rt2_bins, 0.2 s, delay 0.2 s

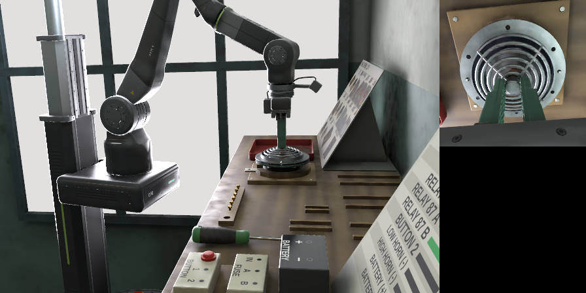R 564 -50 90, 0 0 -100, 23 -97 0, 17. Base. Camera 893 -1253 378, -38 90 -23, 92 38 -4

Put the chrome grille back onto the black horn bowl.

0 128 128 126 128 128 128 186 128 128 128
